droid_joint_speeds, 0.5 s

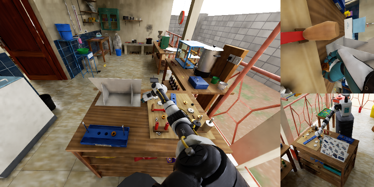R joints 35 45 59 72 -70 -111, 555 -551 822, 51 -29 -81, 32 94 -13, 23, tips 14 28 123, 24 68 125, 6 63 124, -10 40 62, -21 39 56. Torso joints 319. Base. Head -40 36. Camera 86 -62 1432, 59 -52 -62, -64 -76 3

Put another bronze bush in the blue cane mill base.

[-0.03, 0.03, 0.20, -0.03, -0.13, 0.35, 0.92, -0.001, -0.006, 0.001, 0.000, 0.000, 0.000, 0.001, 0.002, 0.002, 0.000, 0.002, -0.008, -0.001, 0.000, -0.003, 0.000, 0.000, 0.000, 0.000, 0.00, 0.00]
